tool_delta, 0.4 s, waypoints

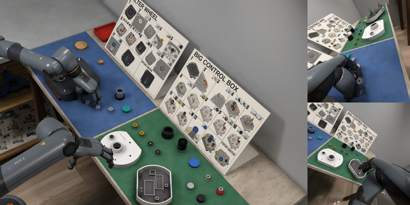R -115 1107 811, 0 100 0, 94 0 35, 96, tips 17 -13 122, 29 106 123, 6 107 125, -18 107 121. L -177 1300 1264, 0 100 0, -96 0 28, 27, tips 17 -25 123, 25 -69 124, 6 -69 125, -13 -40 67. Base. Camera 2180, 6 71 70, 100 -8 0

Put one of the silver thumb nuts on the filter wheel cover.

R500500500 L500500500500500500489t500495500i500504500m500507500r500500500 B500500500
